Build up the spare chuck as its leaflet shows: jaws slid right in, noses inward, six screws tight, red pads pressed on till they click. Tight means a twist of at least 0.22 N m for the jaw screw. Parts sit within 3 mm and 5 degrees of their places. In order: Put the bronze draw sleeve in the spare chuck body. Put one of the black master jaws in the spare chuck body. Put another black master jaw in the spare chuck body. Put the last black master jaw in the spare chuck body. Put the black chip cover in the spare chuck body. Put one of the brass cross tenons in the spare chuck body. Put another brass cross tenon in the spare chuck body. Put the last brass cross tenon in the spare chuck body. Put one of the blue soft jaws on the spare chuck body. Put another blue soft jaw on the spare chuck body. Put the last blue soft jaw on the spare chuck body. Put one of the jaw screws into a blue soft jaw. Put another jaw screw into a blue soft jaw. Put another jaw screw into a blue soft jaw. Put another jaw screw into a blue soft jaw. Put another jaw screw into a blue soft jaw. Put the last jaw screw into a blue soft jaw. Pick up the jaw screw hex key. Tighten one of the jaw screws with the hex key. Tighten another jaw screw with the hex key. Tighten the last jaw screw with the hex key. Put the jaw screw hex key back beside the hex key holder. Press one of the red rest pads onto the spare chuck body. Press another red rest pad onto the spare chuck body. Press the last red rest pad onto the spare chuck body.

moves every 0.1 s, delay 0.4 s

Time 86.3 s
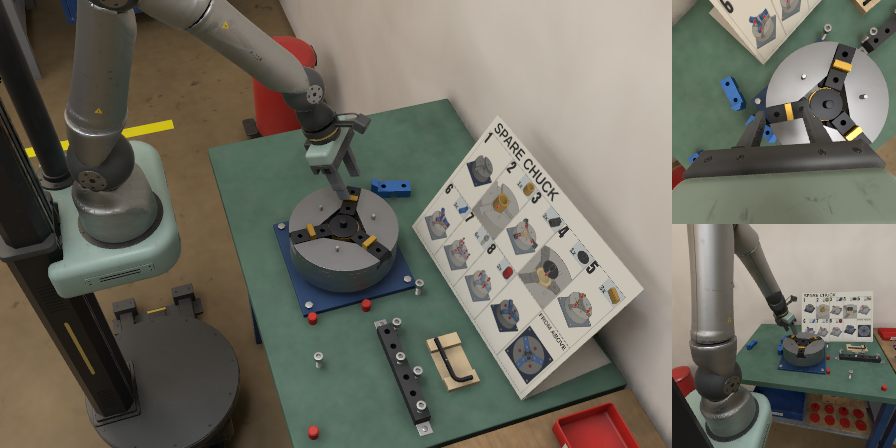C551 R511750482533593485458500409068e426636475

R498538512504512503500
R498540505502505501500
R499537501e523513503
R500527500
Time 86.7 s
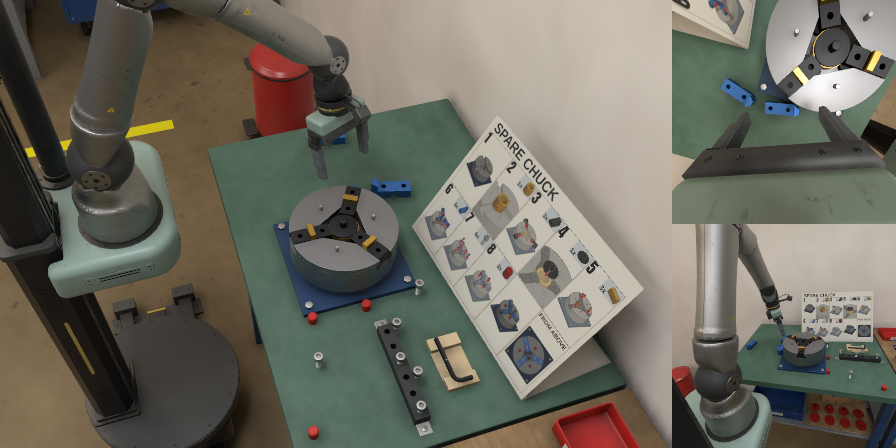C551 R508752496510598486419500441099e436640479

R501516500
R500507500
hold
hold
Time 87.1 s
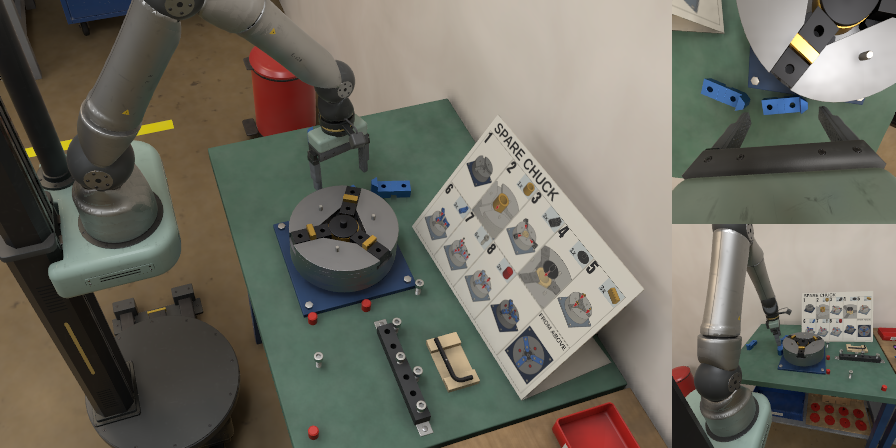C551 R507769498508599487415500447099e447645481

hold
hold
hold
hold
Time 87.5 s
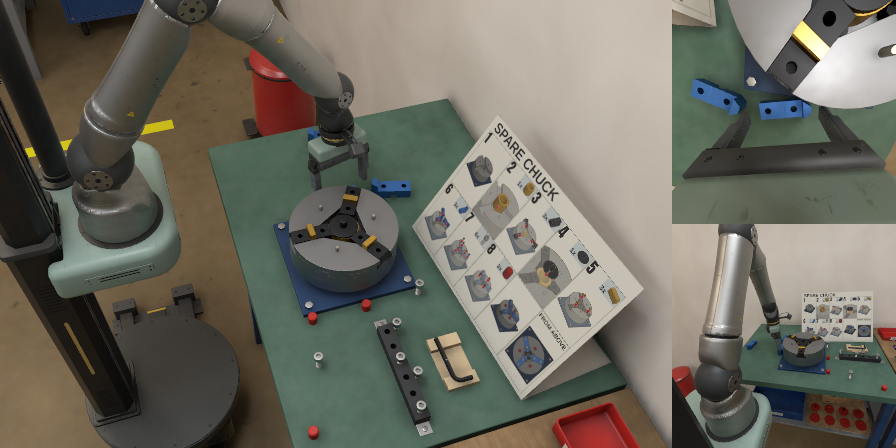C551 R507772498508599487415500447099e448646481

R500508500
R500516499
R500519500
R500516500
R500509499
R500503500
hold
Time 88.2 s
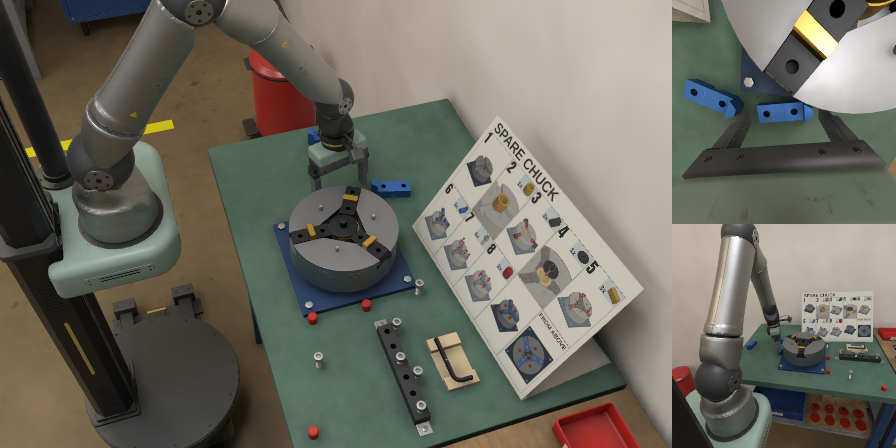C551 R507777497508599487415500447099e451648482

hold
R500500500500500500460
R500500500500500500460
R500500500500500500460
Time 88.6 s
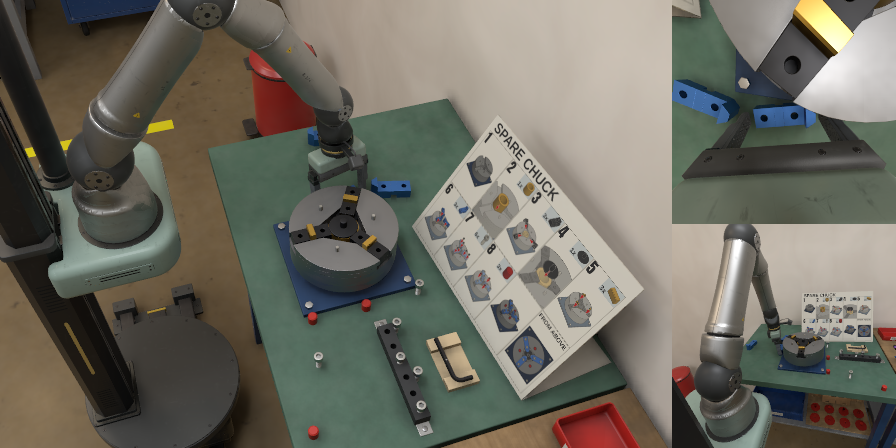C551 R507780497508599487415500447099e453649483

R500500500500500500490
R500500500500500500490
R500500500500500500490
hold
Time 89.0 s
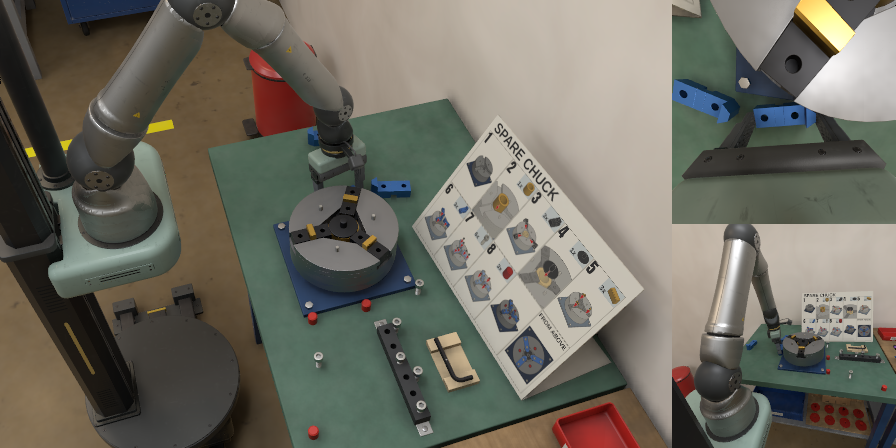C551 R507780497508599487415500447084e453649483

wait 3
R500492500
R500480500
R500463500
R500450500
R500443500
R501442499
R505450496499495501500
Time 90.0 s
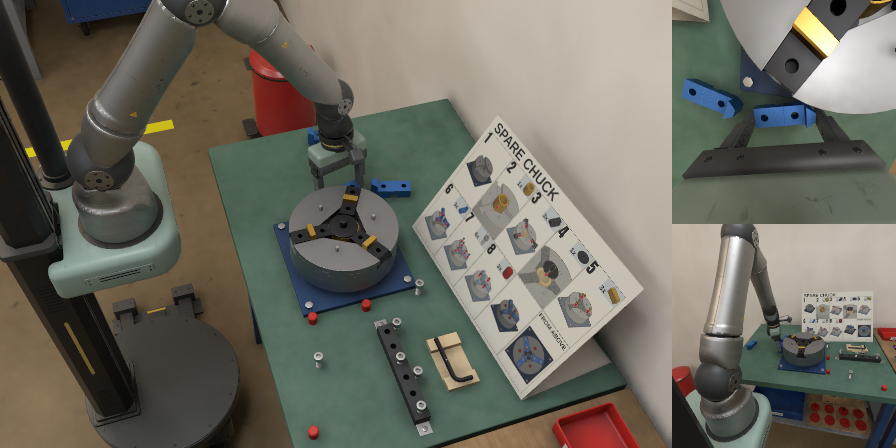C551 R507774498508599487415500447084e450648482

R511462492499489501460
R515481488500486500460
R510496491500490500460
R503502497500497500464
